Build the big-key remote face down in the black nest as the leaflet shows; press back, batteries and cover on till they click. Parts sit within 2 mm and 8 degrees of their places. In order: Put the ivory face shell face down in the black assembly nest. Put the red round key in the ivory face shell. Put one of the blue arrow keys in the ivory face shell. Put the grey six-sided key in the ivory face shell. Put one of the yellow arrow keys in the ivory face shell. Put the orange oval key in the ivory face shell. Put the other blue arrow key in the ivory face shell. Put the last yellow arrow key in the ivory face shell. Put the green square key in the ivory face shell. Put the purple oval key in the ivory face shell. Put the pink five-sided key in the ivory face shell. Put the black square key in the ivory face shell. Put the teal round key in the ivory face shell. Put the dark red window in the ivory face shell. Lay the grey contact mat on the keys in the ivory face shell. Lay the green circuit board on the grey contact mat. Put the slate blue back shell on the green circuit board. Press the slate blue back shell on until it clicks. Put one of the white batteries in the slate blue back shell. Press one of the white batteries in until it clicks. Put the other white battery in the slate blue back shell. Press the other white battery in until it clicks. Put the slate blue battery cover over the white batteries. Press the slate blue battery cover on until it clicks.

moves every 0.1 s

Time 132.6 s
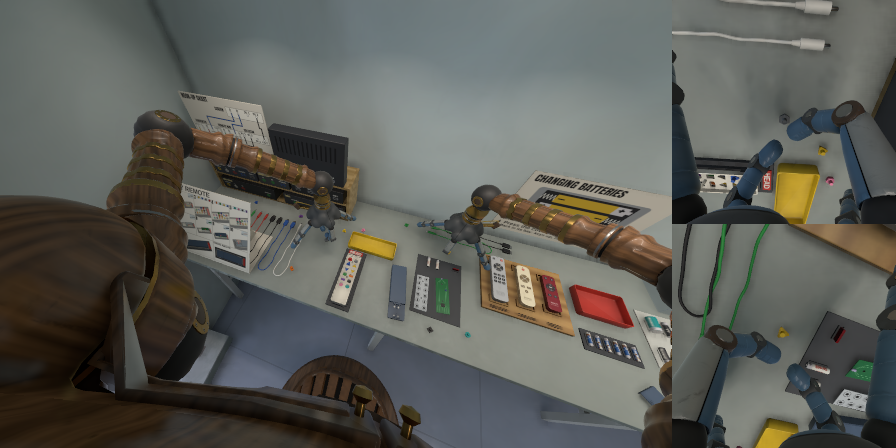C552 R619692374499600500429499429017t500481663i644500659m500518663r354500658e653584283 L490693392501600499451501587016t500519662i645500658m500483661r358500661e405565366 E520552

R510510500501503500500 L502508500t500500501i501500499m500498502r497500497
R505507499 L501504499r497500498
Lr496500497
Lr495500496
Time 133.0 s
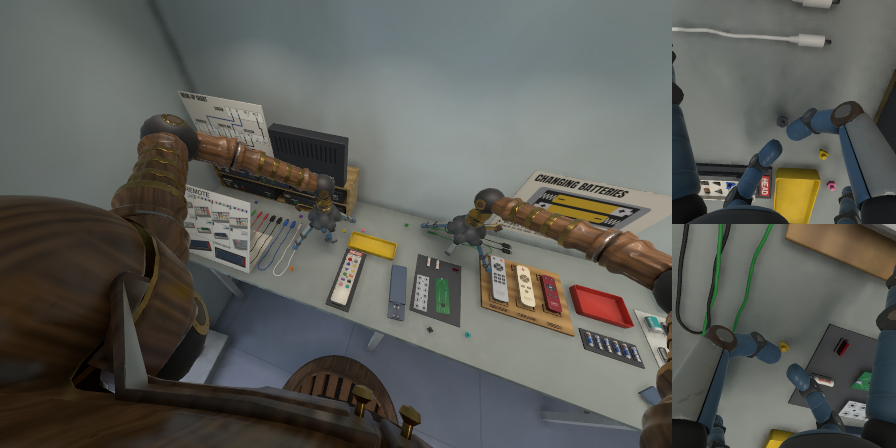C552 R622695375499600500428499431017t500481663i644500659m500518663r354500658e653586282 L491695392501600500451500587016t500518662i645500658m500482662r358500662e407567366 E520552

Lr496500496
L500499500
hold
hold
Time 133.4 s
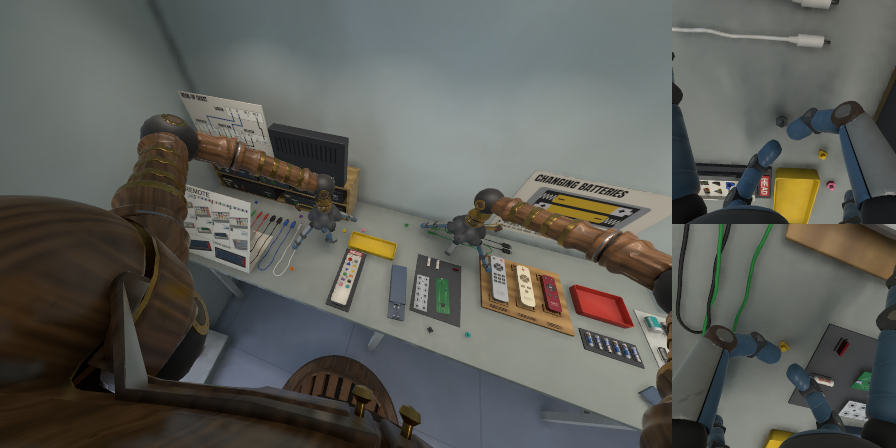C552 R622695375499600500428500431017t500481663i644500659m500518663r354500658e653586282 L491695392501600500451500587017t500519663i646500658m500482663r355500658e407567366 E520552

Lr499500499
hold
R499499499 L499500499
hold
L499499499
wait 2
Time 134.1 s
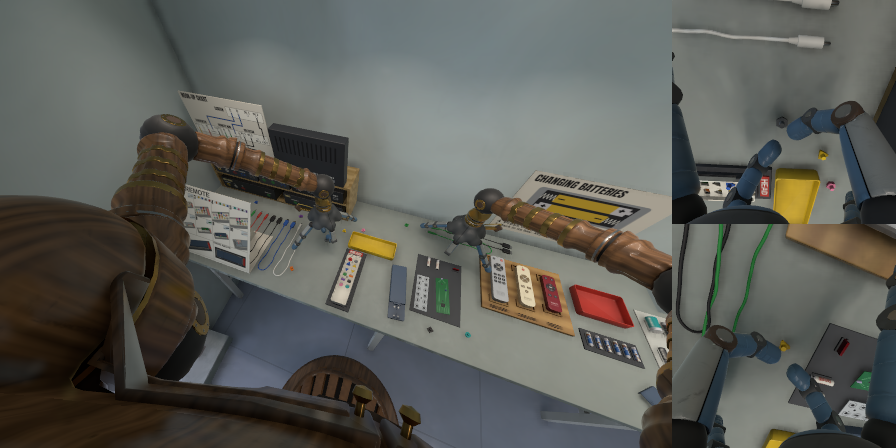C552 R622695375499600500428500431017t500481663i644500659m500518663r354500658e653586282 L491695392501600500451500587017t500519663i646500658m500482663r354500657e406567366 E520552

L500502498
L500505497
L499507497499501500500
L499508498
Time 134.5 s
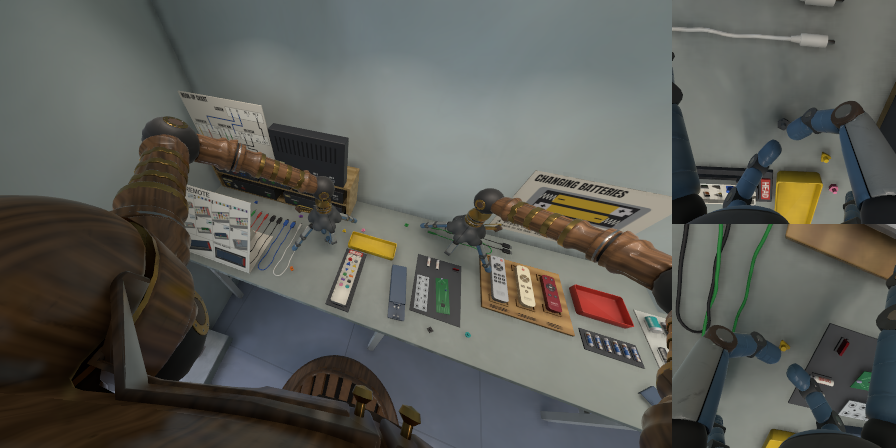C552 R622695375499600500428500431017t500481663i644500659m500518663r354500658e653586282 L491697391501600500452501588017t500519663i646500658m500482663r354500657e407569366 E520552

L500508499500500501500
L500507499
L500505498
L499504498
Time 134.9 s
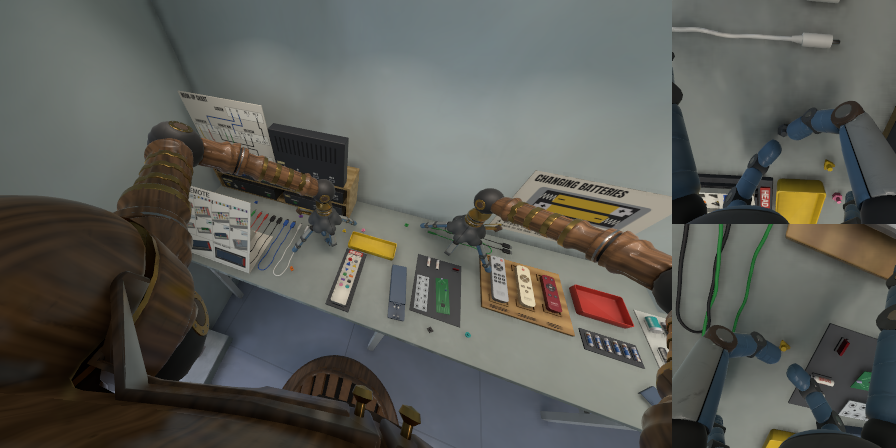C552 R622695375499600500428500431017t500481663i644500659m500518663r354500658e653586282 L491701391500600499452500588017t500519663i646500658m500482663r354500657e408571366 E520552

L499503499
L500503500
hold
hold
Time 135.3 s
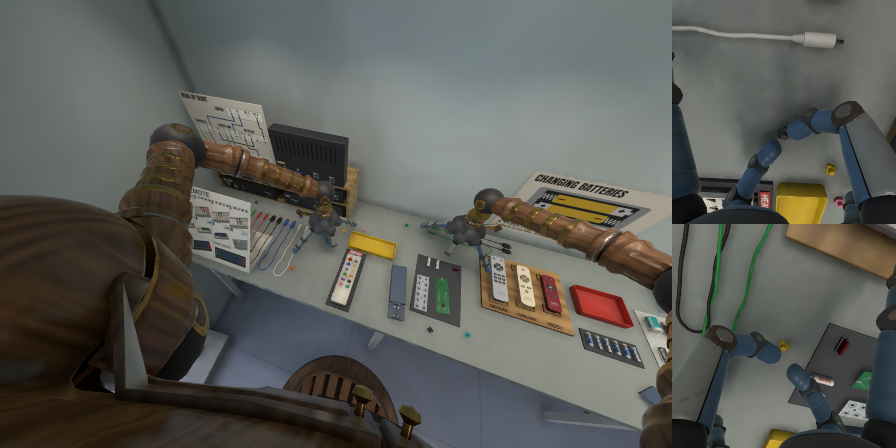C552 R622695375499600500428500431017t500481663i644500659m500518663r354500658e653586282 L491702391500600499452500588017t500519663i646500658m500482663r354500657e408572366 E520552

Lt500498500m500503500
Lt500495500m500505500
hold
Lt500495500m500505500
Lt500495500m500505500
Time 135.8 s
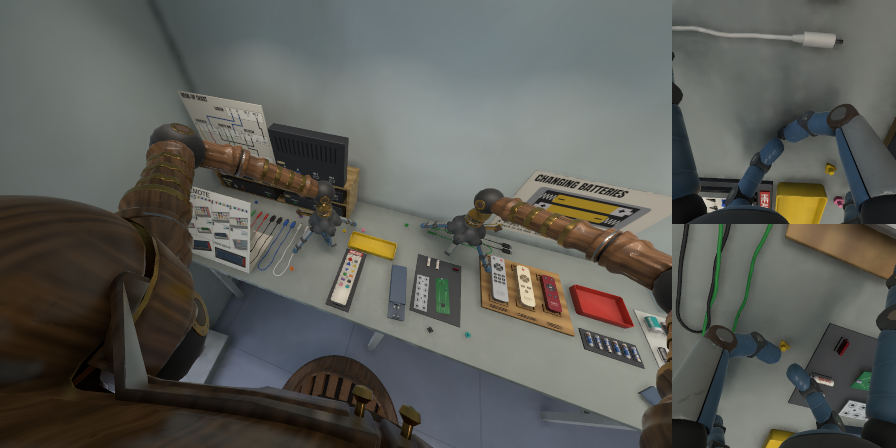C552 R622695375499600500428500431017t500481663i644500659m500518663r354500658e653586282 L491702391500600500452500588008t500514663i646500658m500486663r354500657e408572366 E520552

Lt500495500m500505500
Lt500495500m500505500
Lt500495500m500505499
Lt500499498i498500501m500503497r502500502
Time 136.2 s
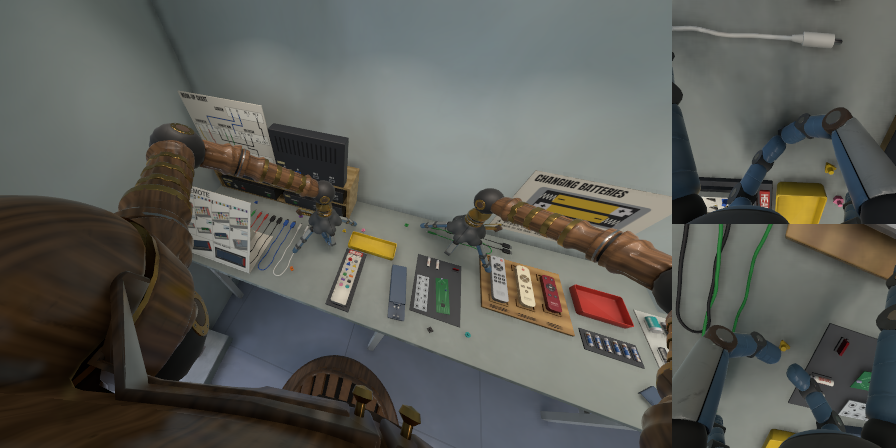C552 R622695375499600500428500431017t500481663i644500659m500518663r354500658e653586282 L491702391500600500452500588000t500510664i646500658m500490664r354500657e408572366 E520552

Lt500497496i492500506m500506494r506500505
Lr508500506
Lt500495497i492500506m500507496r508500506
Li493500505r508500506
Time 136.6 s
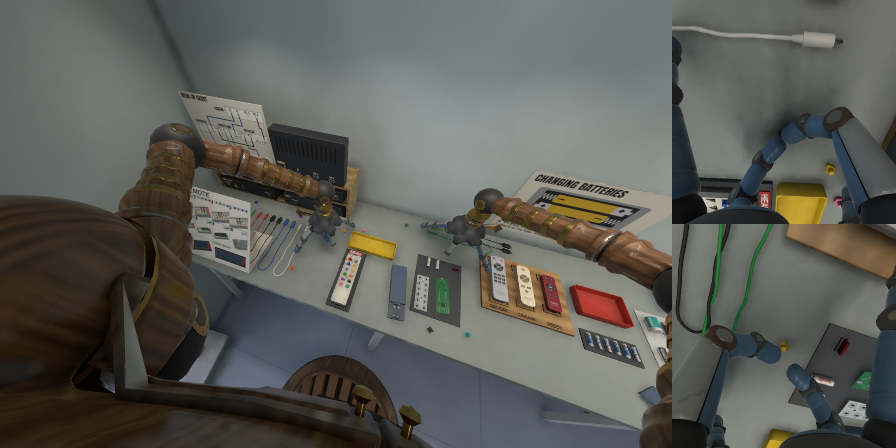C552 R622695375499600500428500431017t500481663i644500659m500518663r354500658e653586282 L491702391500600500452500588001t500510663i638500663m500490663r361500663e408572366 E520552

Li493500505r508500505
Li493500505r508500505
Li494500504m500507495r508500505
Li493500504
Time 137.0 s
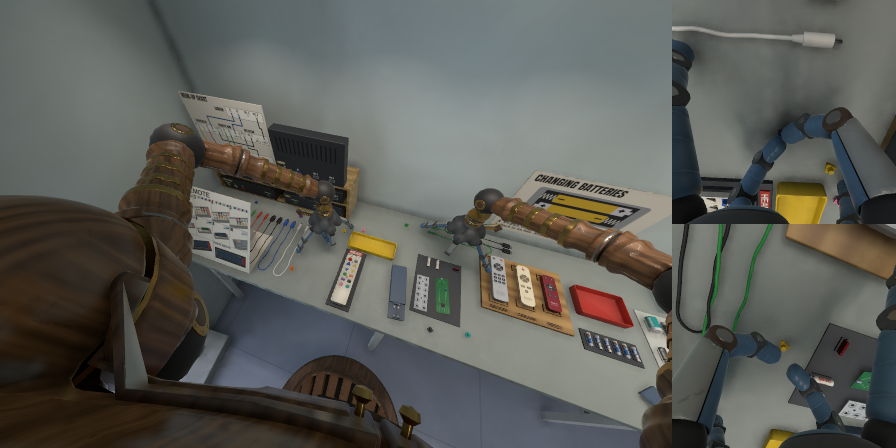C552 R622695375499600500428500431017t500481663i644500659m500518663r354500658e653586282 L491702391500600500452500588000t500510664i630500669m500490664r370500669e408572366 E520552

Li493500504r505500503
L499498499r505500503
L499496499i496500503r505500503
L500494499t500495496i496500502r504500503
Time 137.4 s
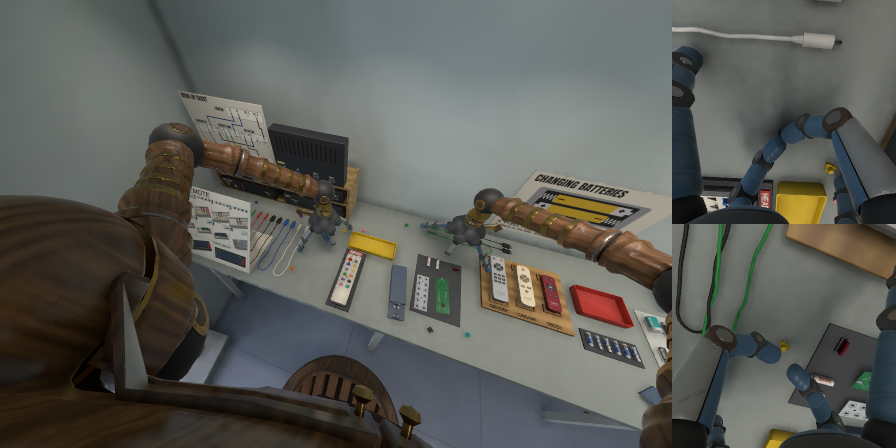C552 R622695375499600500428500431017t500481663i644500659m500518663r354500658e653586282 L490702391500600500452500588000t500510664i624500673m500490664r376500673e408572366 E520552

L500492499e502495501
L500491499e502494501
L500490498e502495501
L500491498e501496501
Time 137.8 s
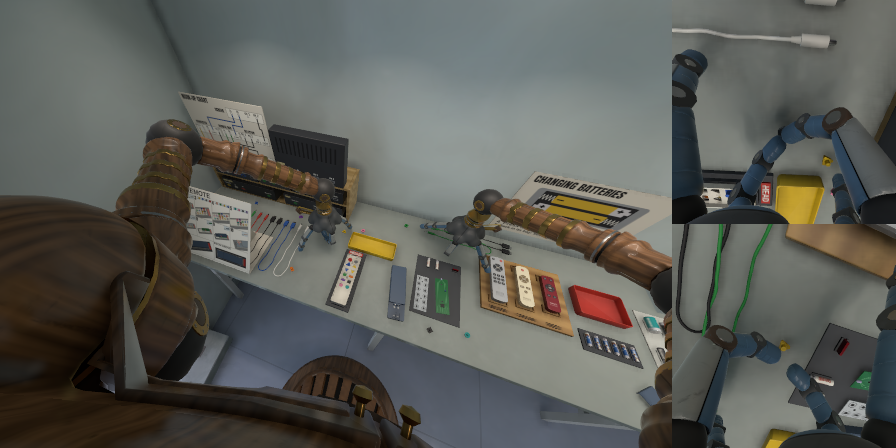C552 R622696375499600500428500431017t500481663i644500659m500518663r354500658e653587282 L491699391500600500452500588000t500510664i621500674m500490664r379500675e408570366 E520552

L500491499
L500493499
L499494500
L499497499
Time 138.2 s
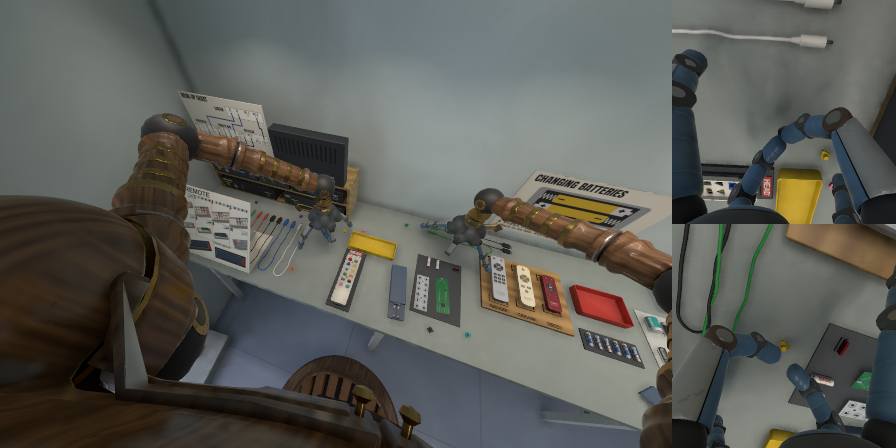C552 R622695375499600500428500431017t500481663i644500659m500518663r354500658e653586282 L490695391500600500452500588000t500510664i621500674m500490664r379500675e407567366 E520552

hold
hold
hold
L505497494500503500500
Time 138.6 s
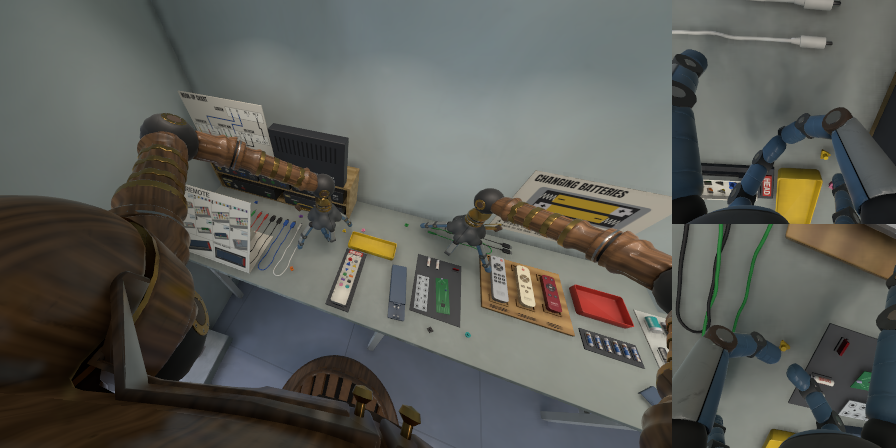C552 R622695375499600500428500431017t500481663i644500659m500518663r354500658e653586282 L491695391500600500452500588000t500510664i621500674m500490664r379500675e407567366 E520552

L511494488500507500500
L518492483500510500500
L523492479500512500500e519497507
L527495475500514500500e523498508
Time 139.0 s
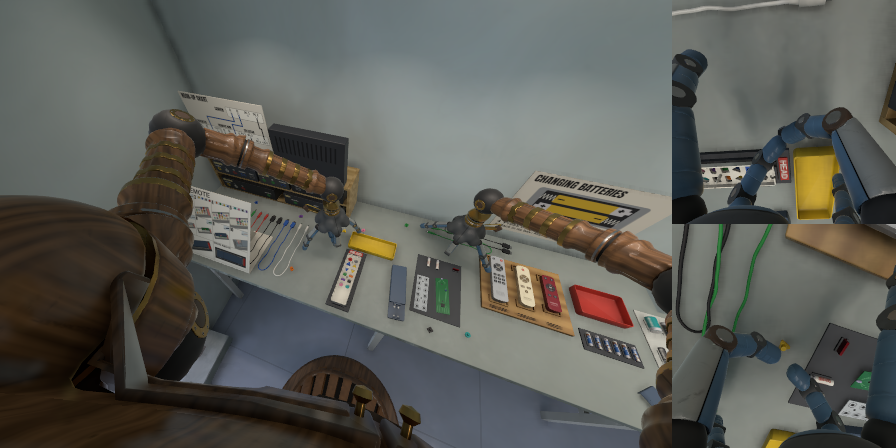C552 R622696375499600500428500431017t500481663i644500659m500518663r354500658e653586282 L499693383500600500467500594000t500510664i621500674m500490664r379500675e411566368 E520552

L528498473500515500500e525501508
L530500471500515500500e527504508
L530499471500515500500e528505507
L529499472500516500500e529504507
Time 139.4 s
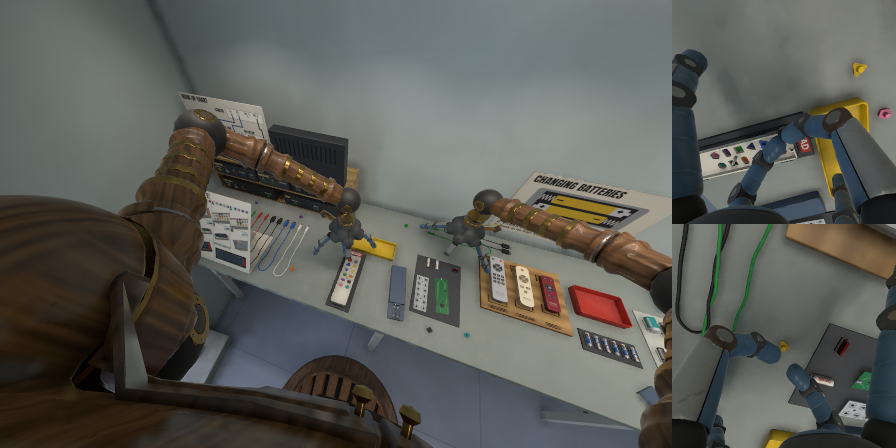C552 R622697375499600500428500431017t500481663i644500659m500518663r354500658e653587282 L512693371500600500490500600000t500510664i621500674m500490664r379500675e422567371 E520552

L527500475500515499500e528503506
L521503480499512499500e523506504
L515503486500509500500e518507502
L509510490500505500500e513512501
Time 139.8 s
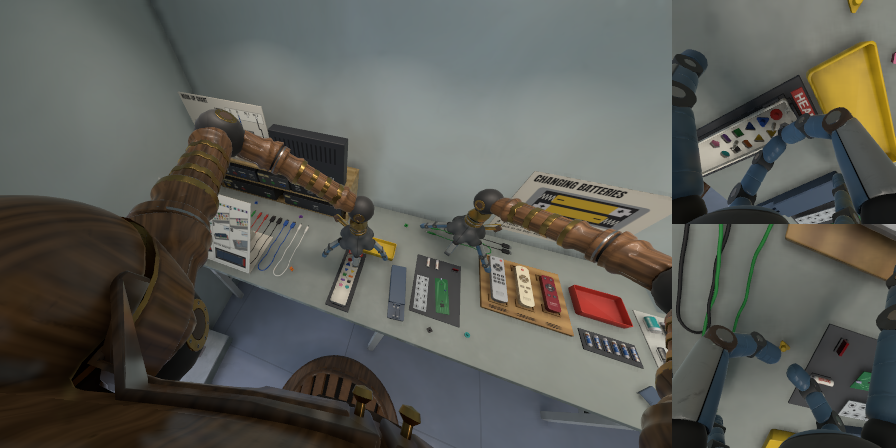C552 R622697375499600500428500431017t500481663i644500659m500518663r354500658e653587282 L521695364500600500507500600000t500510664i621500674m500490664r379500675e432568373 E520552

L505514494e510514500
L501510497
hold
hold
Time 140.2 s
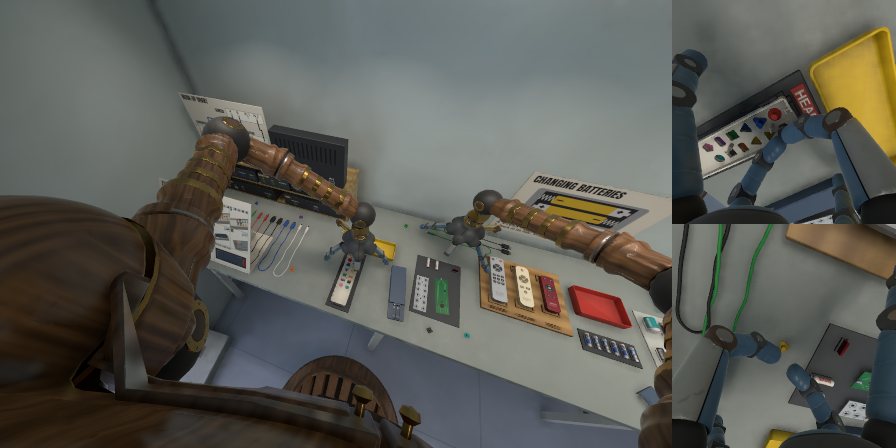C552 R622697375499600500428500431017t500481663i644500659m500518663r354500658e653587282 L522699363500600499508501600000t500510664i621500674m500490664r379500675e435572373 E520552

hold
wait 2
L499500500
L499501500
L499501500
